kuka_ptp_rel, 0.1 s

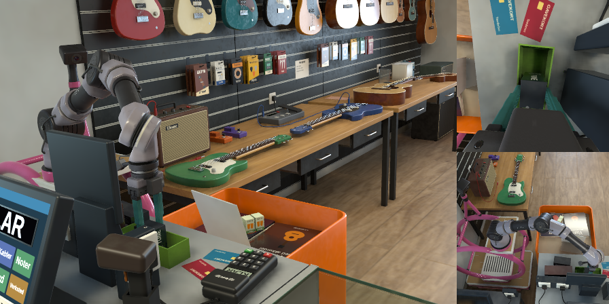R joints 5 58 -29 58 2 83 -55, 932 -332 1045, 0 0 -100, 0 -100 0, 48. Camera 1819 -1070 1540, -62 73 -27, 77 63 -6

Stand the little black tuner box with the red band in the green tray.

GRIP(70.3)
